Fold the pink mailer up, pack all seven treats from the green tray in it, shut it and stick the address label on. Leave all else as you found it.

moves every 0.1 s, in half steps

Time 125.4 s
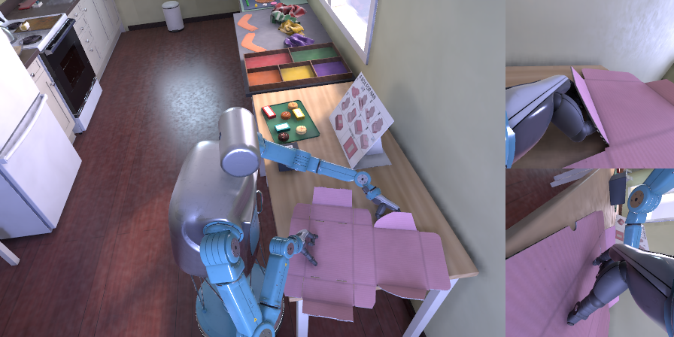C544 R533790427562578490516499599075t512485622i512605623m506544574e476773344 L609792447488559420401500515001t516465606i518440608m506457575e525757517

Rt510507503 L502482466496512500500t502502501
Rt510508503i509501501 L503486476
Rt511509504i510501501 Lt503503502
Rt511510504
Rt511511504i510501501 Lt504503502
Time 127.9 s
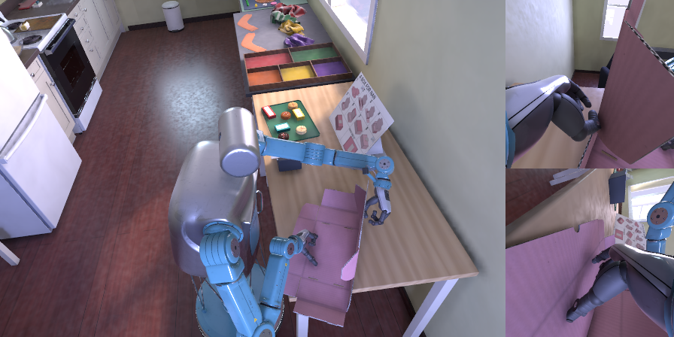C544 R533790426562578490517499599074t514487623i516608623m506544574e477773344 L580768441436571471458500591003t519466607i518440608m506457575e538739506

Ri508489503 L421518485500524500500
Ri508488504 L426524480500522500500
Rt512521504i507487504 L432536477503512492500
Rt513520504i507485505 L440544477504504484500t500499499
Ri507483505 L457536487503500488500
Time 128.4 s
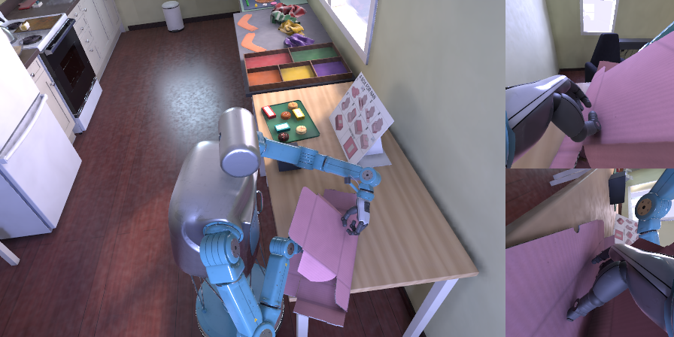C544 R533790427562577490516499599071t514489623i516606623m506544574e477773344 L560776436437576482472500596004t518467607i518440608m506457575e532750513

Rt513519504 L476522495
L486518498
Rt514518504
hold
Ri506485504 Lt502500501
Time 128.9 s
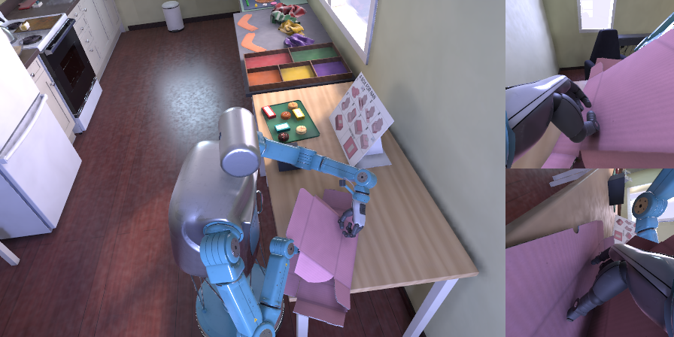C544 R533789427563577491515498599071t514488623i516604624m506544574e477773344 L558777436439577484473499596003t516466606i518440608m506457575e531751514

hold
Rt514517504 Lt503500501
Rt515517504 L502510500496498502500t503500501
L525496509495498506500
L552486518495496506500
Rt516516504 L578490524498490500500
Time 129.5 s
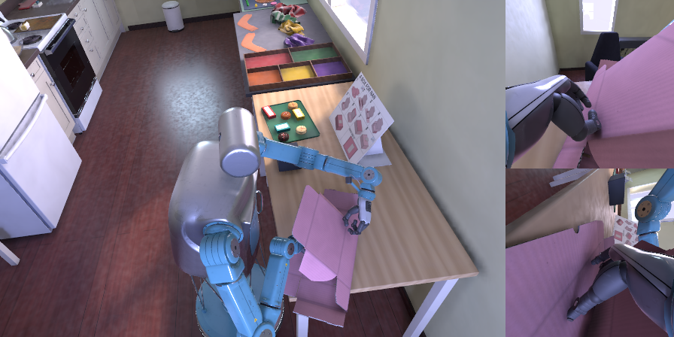C544 R533789427563577491515499599070t514489623i516604624m506544574e477773344 L566775438437575482472500596002t519465606i518440608m506457575e533748512

Rt516515503 L588498524501488494500
L592504522503488490500
R501518492498504514500t516514503 L589502532506482485500t499501500
R508490481503514530500 L578492565515468473500
R513474477504518537500t517511502i505486503 L566484596522458464500t498501500e480496610
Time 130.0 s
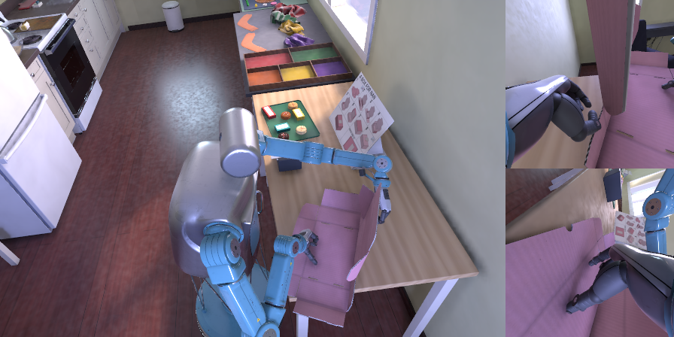C544 R533788425555583490519499598060t519496625i519598626m506544574e480772344 L587775447450583477457499590003t519466607i518440608m506457575e538739509

R507480489503512525500t512505500i503492501 L555480608525454458500t499500500
Rt499496499i496509498 L532484598522456464500
Rt488489498i495514497 L488498575517466476500
Rt486488498i494513497 L451510559512474485500
Rt489491498 L436512555509478489500
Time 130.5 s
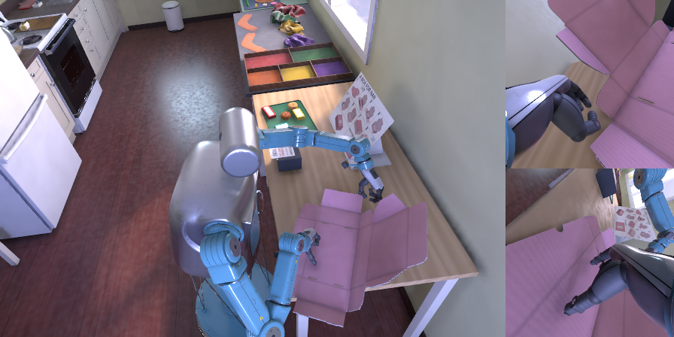C544 R534786423545589489524500597068t519491624i516604625m506544574e484771345 L589774472484597482426500568003t518466607i518440608m506457575e526740539

Ri498503499 L429510547509482493500t500505501i500495500
Rt498498499 L421514522509490495500t499510500i499490500
L416520499509498495500t498514501i498485500
L411524490507500495500t498512501i498487500
L425520490504502496500t499509501
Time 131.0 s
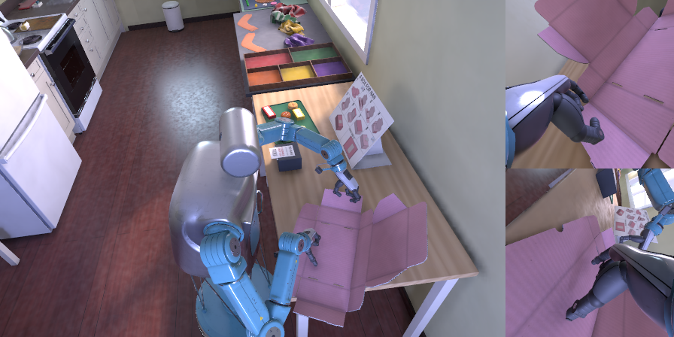C544 R534786423545589489524500597072t515488623i515606624m506544574e484771345 L567779476492599488422501562025t516480608i516425608m506457575e511741554

L458510496t500505499
Lt499502499
L500502500t500501499
hold
hold
R502492498 L504498498
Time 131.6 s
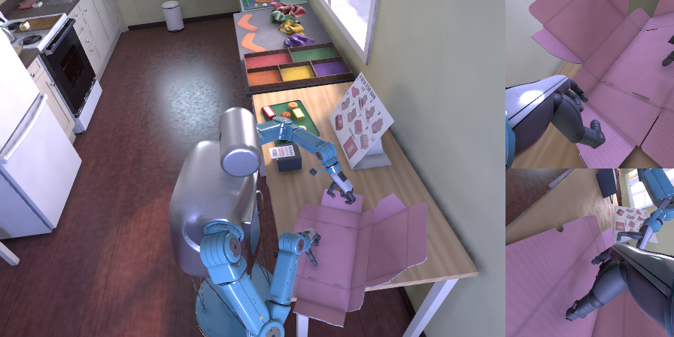C544 R534786423545589489524500597072t515488623i515606624m506544574e484771345 L564779476491599489422500563029t516484607i516423608m506457575e509741556

R504480498e498478498 L504484498e499490492
R502466498500500498500e494458495 L502468500e493478489
R498452500e496448496 L498452500500500498500e491468491
R498450500e502448498 L498450500e493468491
R502452500e502448498 L502452500e495466491
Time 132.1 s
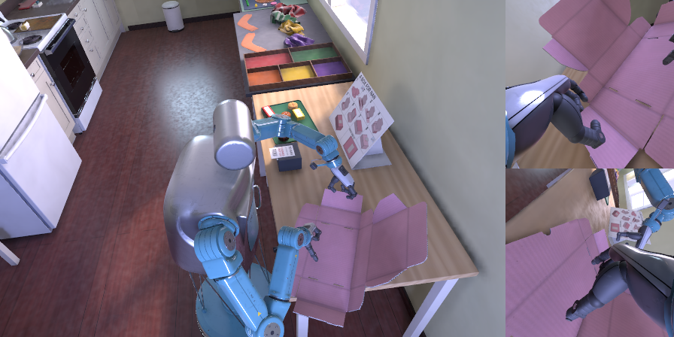C544 R534775423546588489524500597072t515488623i515606624m506544574e484761345 L565770476492599489422501563029t516484607i516423608m506457575e507735554

R502458500e498450498 L500458500e493466491
R500458500e496450498 L500458500e493464491
R500458500e496450498 L500460500e493464491
R500460500e494450497 L500462500e493464491
R500460500e494450497 L500460500e493464491
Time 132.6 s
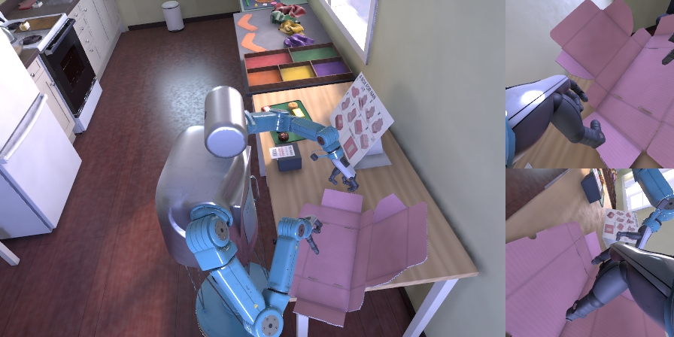C544 R534764423546588489524500597072t515488623i515606624m506544574e483748344 L565758476492599489422501563029t516484607i516423608m506457575e505725552

R500462500e494450497 L500462500e493466491
R500472500e490452495 L500472500e493470489
R500486500e492468495 L500486500e493484491
R500496500500500502500e496488498 L500496500
hold
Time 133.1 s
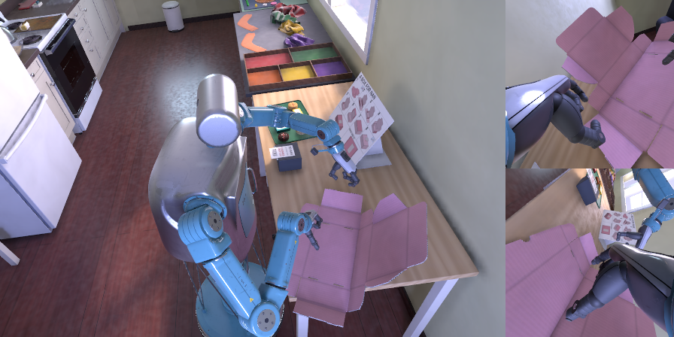C544 R534758423545588489524500597072t515488623i515606624m506544574e482738343 L564752476492599489422501563029t516484607i516423608m506457575e503719550

L502500500
R500498500
hold
hold
R518534482504498515500 L462524484503498494500
R534568465507498529500 L423550468503498488500
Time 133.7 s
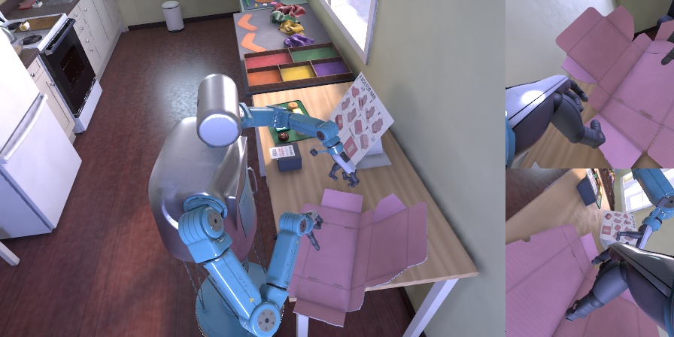C544 R536761422542590490524500597072t515488623i515606624m506544574e481737342 L562754475493599490422501563029t516484607i516423608m506457575e502720550

R543580456508500535500 L406560458504500484500
R543578454510500535500 L408558458504500484500
R543578452510500535500 L408564460504498484500
R539572454509500533500 L408568462503498486500
R523544472506500521500 L406562462501500490500
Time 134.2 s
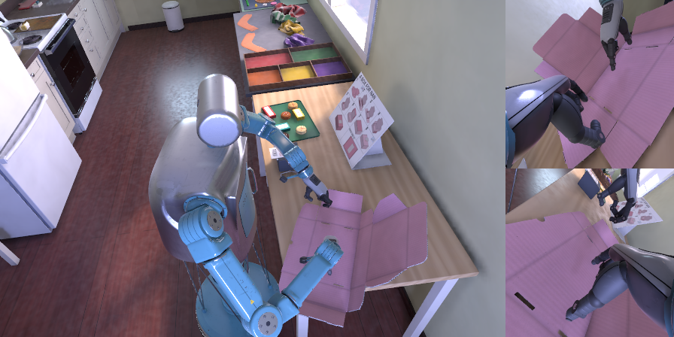C544 R546782410510599498523499597072t515488623i515606624m506544574e484734340 L537771464507599493422510562029t516484607i516423608m506457575e486733550

R509516491 L404554459
R500502500 L402554457
L408552456
L443534472
hold
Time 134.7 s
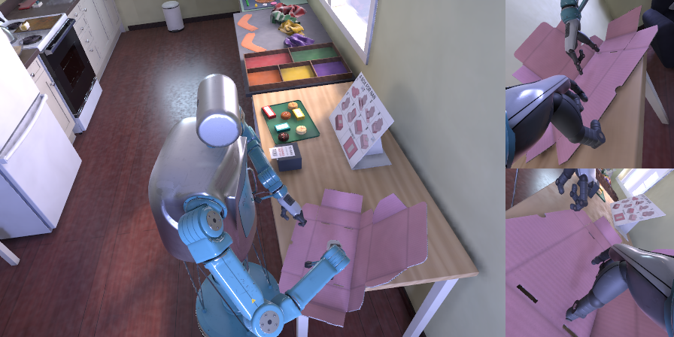C544 R546784409507600499523499597072t515488623i515606624m506544574e485734341 L514784454510599493422512562029t516484607i516423608m506457575e470744543

L498502500
hold
hold
hold
hold
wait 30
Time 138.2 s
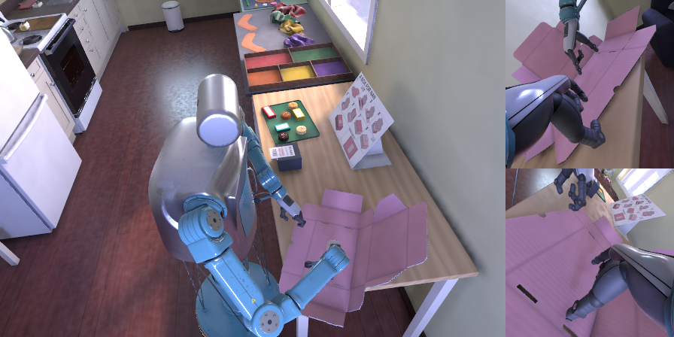C544 R546784409507600499523499597072t515488623i515606624m506544574e485734341 L514784454509599493423512562029t516484607i516423608m506457575e470744543

R502502496500504502500 L541500492504510504500
R505502494502506504500 L580500486507520507500
R507504493501508506500 L600500483507524507500
R505504494501508506500 L598502482507524509500
R504502496501508506500 L596500484507522509500
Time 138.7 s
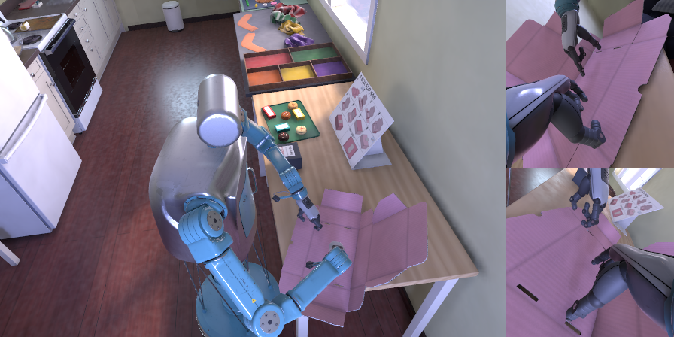C544 R547785408504600500529499596072t515488623i515606624m506544574e485734341 L533785451503600497433504574029t516484607i516423608m506457575e489741538

R504506496501508506500 L590504486507520507500
R504520496 L557526490504514504500
R500534500 L523548496
R498536500 L500550502
R502532500 L496538502500498498500
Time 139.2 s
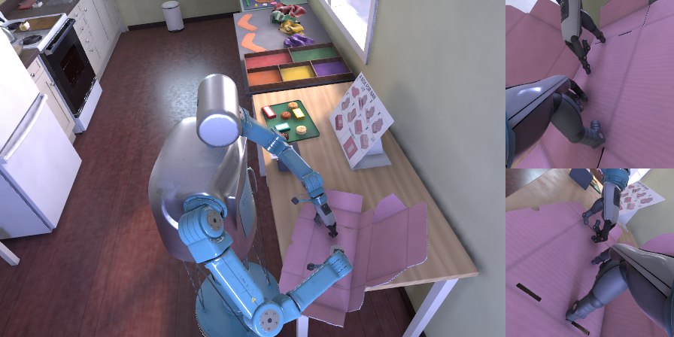C544 R548789408501600500532499595073t516486622i515605624m506544574e485736343 L545793449499600501441499581029t516484607i516423608m506457575e498739532

R504528502500494500500 L493522505500494498500
R505528507500488502500t499503501 L489522511500488502500
R509526513500484502500t498505501 L484522516502484502500
R510526519498480502500t496506502i501503499 L480522522502482502500
R512526523496478502500t492509502i501505498 L477522524502480504500e472510513
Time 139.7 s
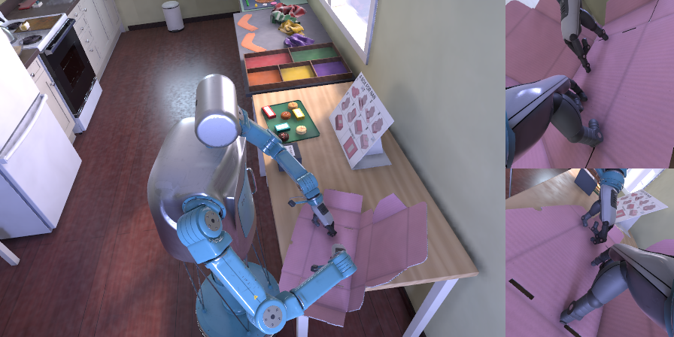C544 R550790409501600502523498597077t522482621i514603625m506544574e488735346 L543793450501600500433501574026t514480606i516422607m506457575e494741533

R511526525496478502500t490511503i502505498 L479522524502480504500t503504501
R508524523496482502500t490513504i502505499 L480522522504482502500t503505501
R506524521496484502500t489514503 L482522520504484502500t503506501i500502501
R504524515498488500500t490515504i503502500 Lt502507501
Rt489517504 L491518509t503508501
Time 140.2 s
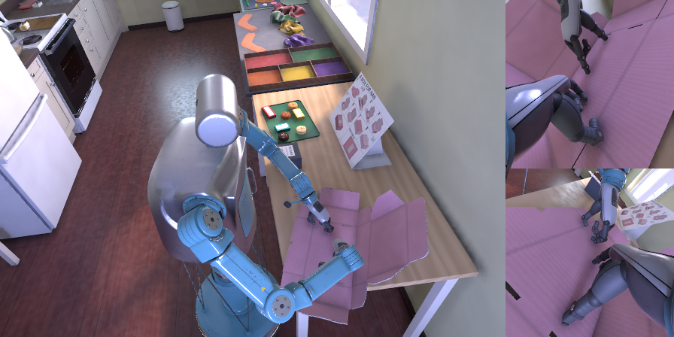C544 R552790414501600501510499600079t519481621i514607623m506544574e494734351 L540793453501600500424501564025t515480606i516422607m506457575e489743534

R500522504t488518504i503500500 L493502509t503508501
Rt488519504 L485484508500496502500t503509501i500502502
Rt488518503i503499500 L447474502496488496500i500501501
Rt488517503 L406474494493482489500t499499500i500499500
Ri503497501 L383480487491478487500t498496499i500499499
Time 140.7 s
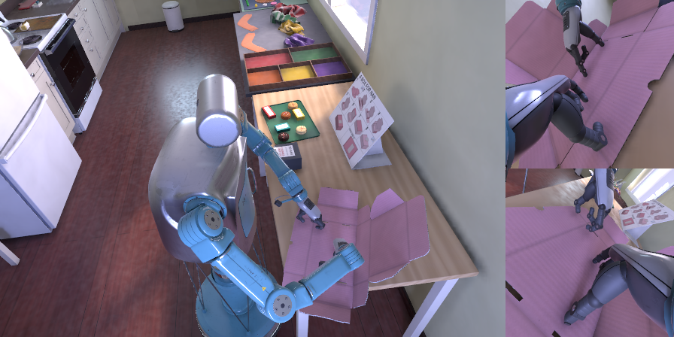C544 R552790414501600500510500600078t516484621i515610622m506544574e494734352 L529789454504600498419504559033t518488608i516424608m506457575e480745537

Rt489515502i503494502 L387482486491478487500
Rt489514502i503491503 L429488490495484491500t499497499
Rt489513502i503489504 L476496497498494498500
Rt489512501i503486505
Rt490510500i503484505 L504502500
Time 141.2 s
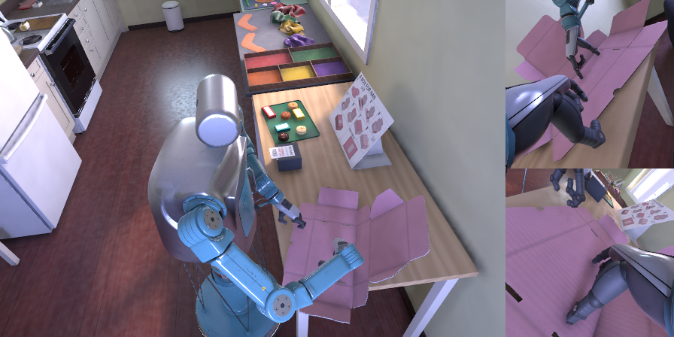C544 R552790415501600500510500600076t512485622i516608622m506544574e494734352 L513786452510599494414512549029t516484607i516423608m506457575e465748536

Ri502482505
R496524498500496502500t492509500
hold
Rt498506501 L504500498
Rt502506502
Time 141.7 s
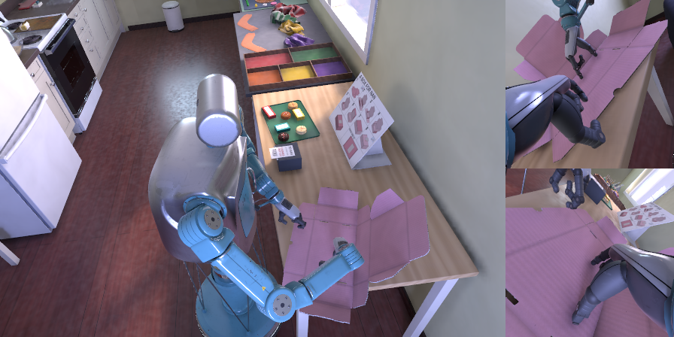C544 R553790416502600503509497600071t506488620i516603624m506544574e494734352 L513786452510599495414512549029t516484607i516423608m506457575e465748536

Rt505505502
Rt507505502
R495524491t505505502
Rt507505502
Rt504505502
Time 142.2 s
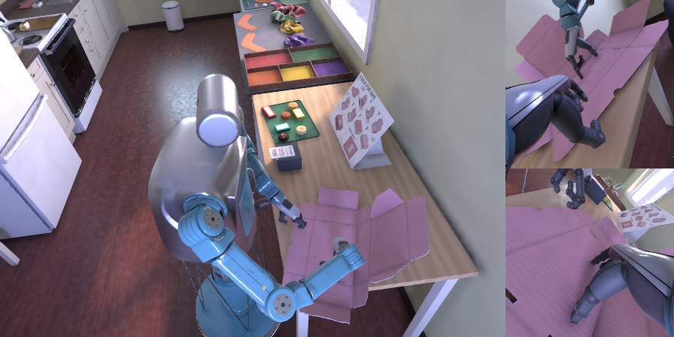C544 R553790416502600502508497600071t509488620i516604624m506544574e494734352 L514786452510599495414512549029t516484607i516423608m506457575e465748536

Rt507505502
Rt504505502
Rt506505502
Rt503505502i500486503
Rt506505502
Rt503505502
Rt506505502
Rt503505502
Rt506505502
Rt503505502
Rt506505502
Rt503505502
Rt506505502
Rt503505502
Rt506505502
Rt503505502i500486503
Rt506505502
Rt503505502
Rt506505502
Rt503505502
Rt506505502
Rt503505502
Rt506505502
Rt504505502
Rt506505502
Rt504505502
Rt506505502
Rt503505502
Rt506505502
Rt503505502
Rt506505502 L502502500500502500500
R495510491t503505502 L514512503500516500500
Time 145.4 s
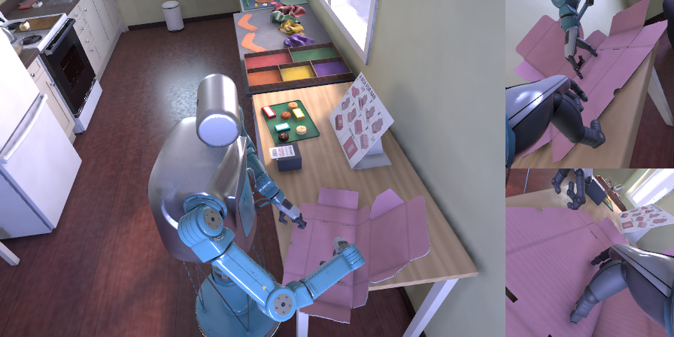C544 R553790416502600502507498600071t509488620i515603624m506544574e494734352 L514786452510599494415512551029t516484607i516423608m506457575e465748536

R495492491t506505502 L529526507500534500500e552470540
R490488483496518502500t502504502 L525526509500528500500e547472533
R485494472498536500500t502499501i501494501 L510516505500512502500e519486514
R484506476500530500500t500496501i500509499 L498512502
R493518489t501496500i500514497 L500510502
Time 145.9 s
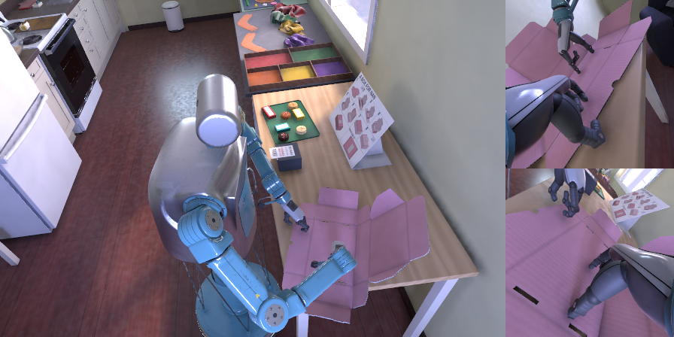C544 R550789411501600501525499597065t514490623i516595627m506544574e489735346 L517791453509599493424511564029t516484607i516423608m506457575e473744542

R500526498t499497500i500514497 L504512502502500502500
R500530500t502499500i500510497 L504512502
R498532500i499512496 L508508499
Ri500510496 L514504498502500502500
R496530496i500508497 L519504496
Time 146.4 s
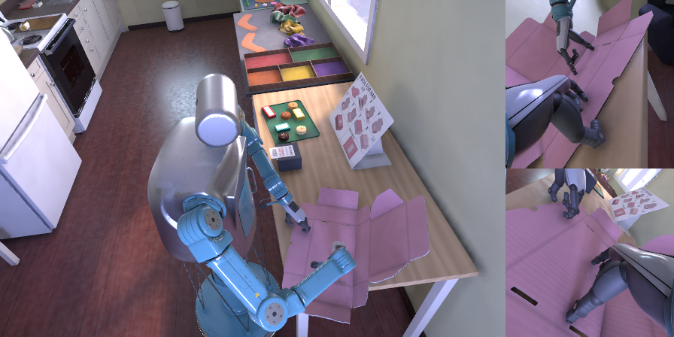C544 R550790411502600500526499597075t514485622i515607623m506544574e488735346 L519793453507600495424509564029t516483607i516423608m506457575e474744541

L521504494t499500500
Rt501504501 L514504498
L512504499500500500500
Ri500502499 L510502501
Rt502505502 L510498501498500498500
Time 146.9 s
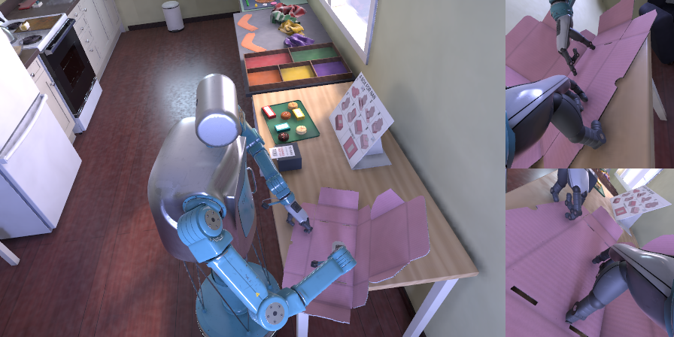C544 R550790411502600499526500597076t515485622i515609622m506544574e489735347 L520793453506600495424508564030t517485607i516423608m506457575e476744540

Ri501501500 L510496499496500496500
Rt502506502i501500500 L510492497496500496500t498498499
Rt502506502i501499500 L508488497498500496500t498497499
L509486495
Rt502507502i502498501 L509488495t498496498
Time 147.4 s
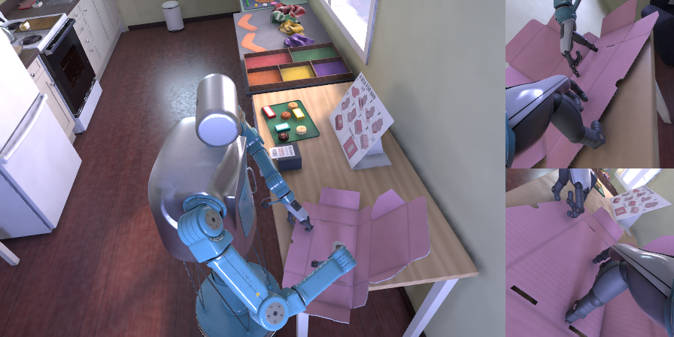C544 R551790411502600499526500597076t515485622i514609622m506544574e489735347 L521791453509599493424511564030t516485608i516423608m506457575e475744541

Ri502497501 L508488497
Rt502508503i502496502 L508480497
Ri502494502 L513472495
Rt501509503i502491503 L517468494
Rt501510503i502490504 L519468492498502500500t499497498
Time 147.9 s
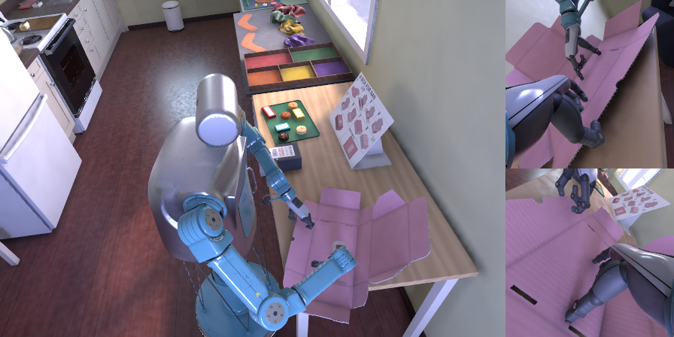C544 R551790411502600500526500597076t515485622i515608622m506544574e489735347 L523786453509599493424511564029t516484607i516423608m506457575e477743541

Ri502488504 L521464488498506500500
Ri503486504 L523464488500510500500t499497497
Rt502511503i503485504 L530466487500514500500
Ri503485504 L536468486500516500500
Rt502512503i503484504 L542470482498516498500
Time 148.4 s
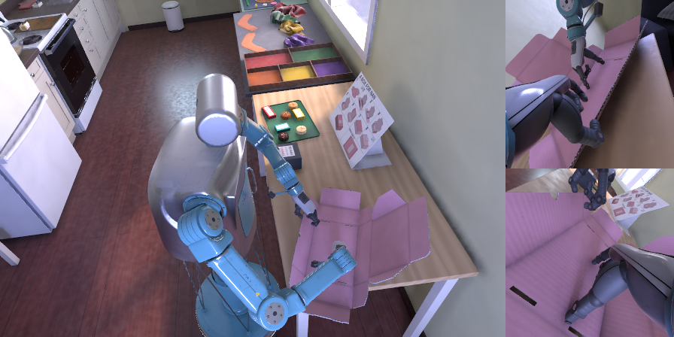C544 R551790412502600500526499596075t515485622i515606623m506544574e489735347 L528777450508599492431511572028t516482606i516423608m506457575e485741541

Rt502513503 L544474481496516498500
Rt502514504 L551482479494518495500
Rt501514504 L554490480493522493500
Rt501512503 L556500480491522493500t500500499
Rt501511503 L556508480489522493500t500501500
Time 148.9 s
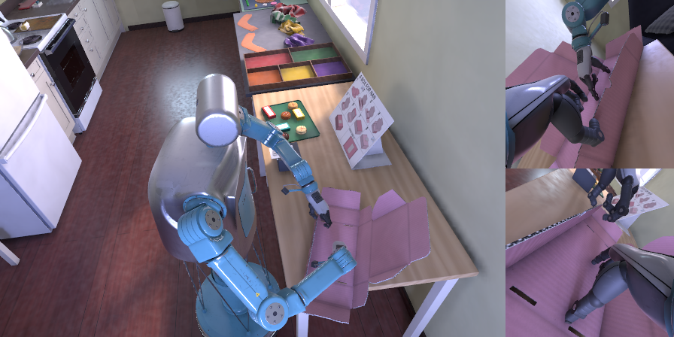C544 R551790411502600501526499596075t515485622i515605623m506544574e489735347 L541775445510598484446519582026t516481606i516423608m506457575e496736540

L556522484491516493500
Rt501510502 L552534487494508495500t499502500
Rt501509502 L535530494t499502500
Rt500509502 L516516498
Rt500508501 Lt499502500
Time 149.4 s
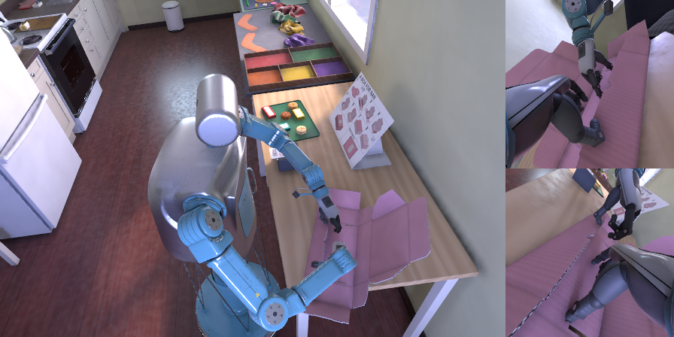C544 R551789411502600500526499596074t515486622i516605623m506544574e489735347 L550779442512597480451523584027t516482606i516423608m506457575e500735537

Rt500507501 Lt499502500
Lt499503500
hold
Rt500508502
hold
hold
hold
Lt498502500
hold
Rt499508502
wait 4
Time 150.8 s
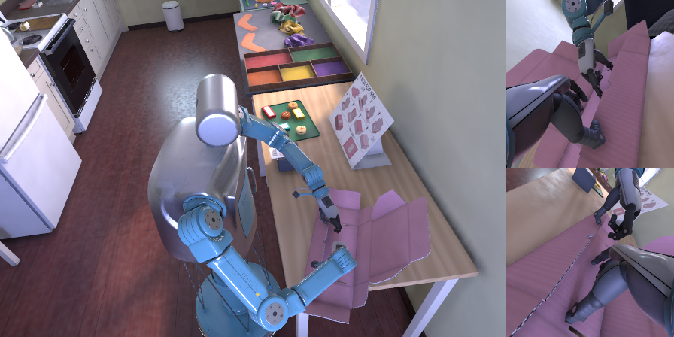C544 R551789411502600501526499596074t515485622i516604624m506544574e489735347 L550779443512597480451523584029t516484607i516423608m506457575e500735537

Lt499500499
hold
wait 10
L481496508496500498500
L460488516492500497500
L448484520490502495500
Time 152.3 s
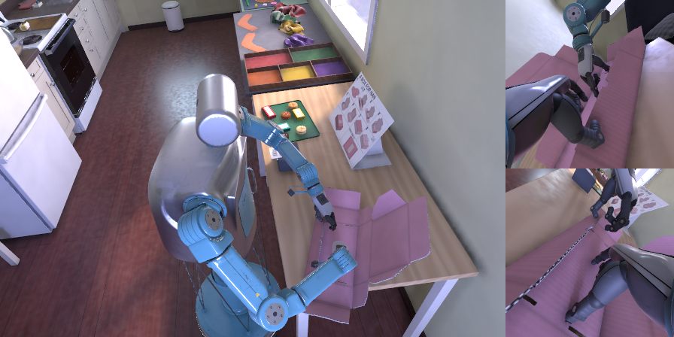C544 R551789411502600501526499596074t515485622i516604624m506544574e489735347 L544777445514596477451527583029t515484607i516423608m506457575e497735540

L441486522490502495500
L429500523483500490500
R491522493 L427514528477500487500
R485480486i502485503 L457510564486502497500t501500500
R480438482500502502500t499507501i501486503 L497500598499504508500
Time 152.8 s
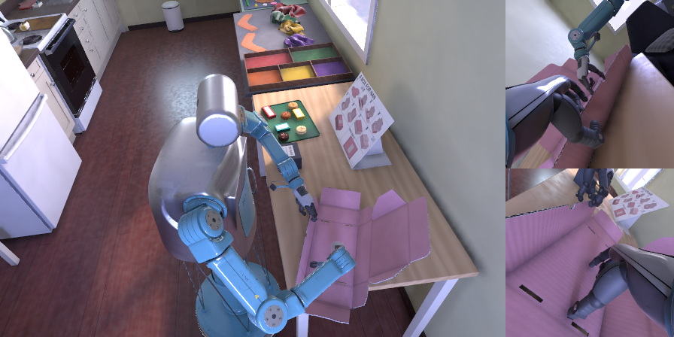C544 R549786410501600500526500597062t514491623i517592627m506544574e488735345 L530777457519592465454540580029t515484607i516423608m506457575e480732554

R489432489500518500500t500500501i499499501 L517494602503504512500
R492460495500534500500t501496500i498512498 L516492592503502510500
R492478499502544500500i498513497 L516492580505502509500
R490478497500554500500i499510497 L511496547503500506500
R488478497500562500500 L504500517
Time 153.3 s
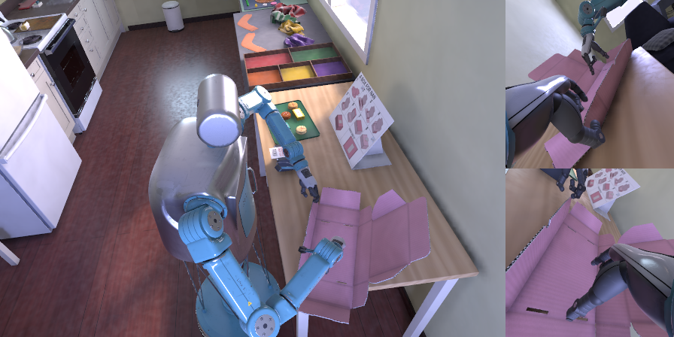C544 R546776408501600500556500583070t515488623i515603624m506544574e482735339 L534776476512594467453534581029t516484607i516423608m506457575e485708567

R488476499500564500500
R488474499500564500500
R488472499500566500500
R488474499500566500500
R490476501500566500500
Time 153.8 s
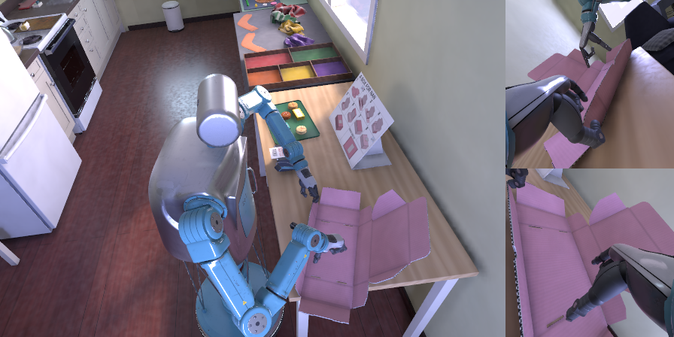C544 R543768408501600500595499531072t515488623i515606624m506544574e476742345 L533776476511594468452534581029t516484607i516423608m506457575e485707567

R492478503500560500500
R496488502500536500500
R498498502
hold
hold
hold
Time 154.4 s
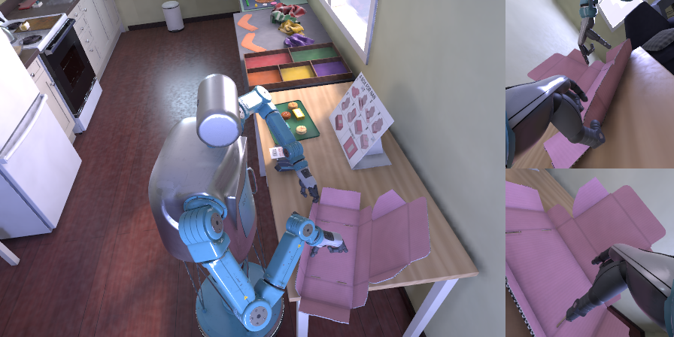C544 R542766408501600500600499509072t515488623i515606624m506544574e476746352 L533776476511594468452534581029t516484607i516423608m506457575e485708567

hold
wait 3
Lt501502504i500496506m500500505
Lt503509513i501487515m499496522
Lt500519516i502477516m498474543
Lt500524512i503479510m498450544
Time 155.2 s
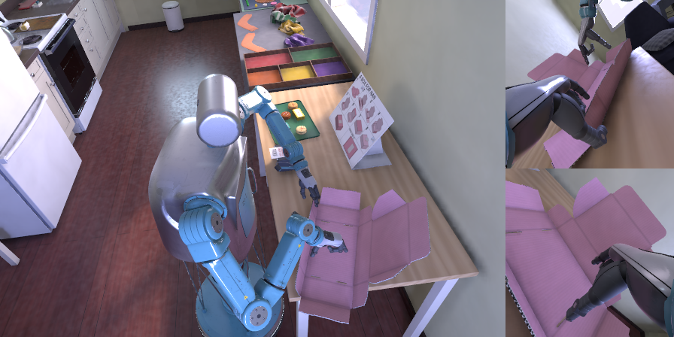C544 R542766408501600500600499509072t515488623i515606624m506544574e476746352 L533776476511594468452534581056t518496621i517404624m505446607e485708567

Lt500519505i505489503m499441528
L498502502t499511500i504496500m500461511
Lt498505500i502497500m500475500
Lm500491499
Lm500495500
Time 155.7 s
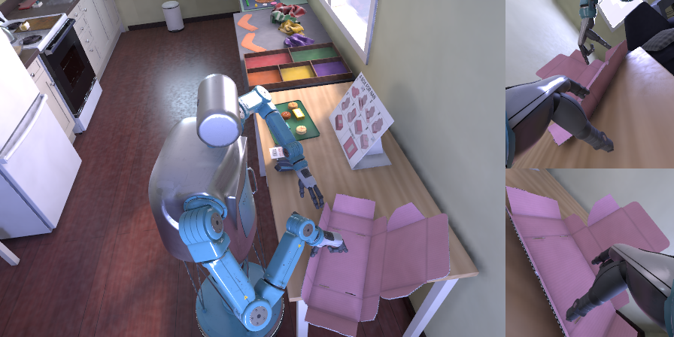C544 R542766408501600500600499509072t515488623i515606624m506544574e476746352 L533776476511594468452534581096t515512623i521395625m504393625e485707567

Rm500500501 Lm500500501
Ri502500500m499501512
Ri504500501m499509532
Ri505500500m498538547
Ri504500500m499559538
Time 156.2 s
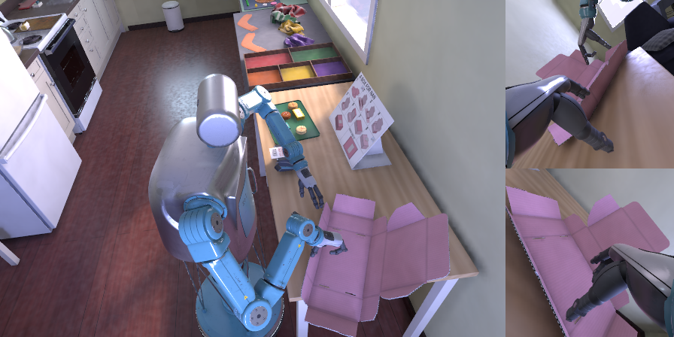C544 R542766408501600500600499509080t515488623i519604625m505562615e476746352 L533776476511594468452534581096t515512623i521396625m504393626e485707567

Rm499554520
Rm499528503
Rm500511500
hold
Rm500503500
hold
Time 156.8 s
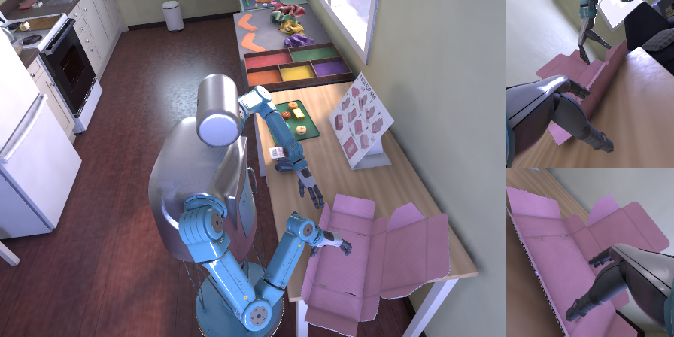C544 R542766408501600500600499509096t515488623i521601626m504606625e476746352 L533776476511594468452534581096t515512623i521396625m504393626e485707567

hold
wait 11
Le494508499
Le484518498
Le478524498
Le474528495
